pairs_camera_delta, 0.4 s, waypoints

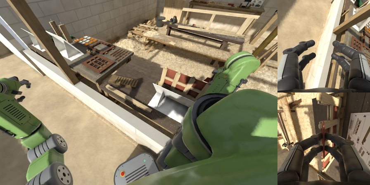R 477 -74 609, 34 13 93, -46 89 5, 0, tips 18 -7 147, 18 8 147, -18 7 146, -18 -8 146. L -604 -9 499, -48 3 88, 27 -94 18, 42, tips 18 29 146, 18 -30 147, -18 -29 147, -18 29 147. Base. Head -26 52. Camera 1547, 0 -62 -78

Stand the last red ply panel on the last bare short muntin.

R: position x=+82 y=-21 z=+19 rotation rx=-19.8 ry=-11.2 rz=+8.3 grip=+1 thumb thumb_x=+0 thumb_y=+16 thumb_z=-8 index index_x=+0 index_y=-22 index_z=-12 middle middle_x=+0 middle_y=-20 middle_z=-10 ring ring_x=+0 ring_y=+19 ring_z=-10 | L: grip=+1 thumb thumb_x=+0 thumb_y=+0 thumb_z=+0 index index_x=+0 index_y=+0 index_z=+0 middle middle_x=+0 middle_y=-1 middle_z=+0 ring ring_x=+0 ring_y=+0 ring_z=+0 | base forward=+0 left=+0 turn_left=+0.0
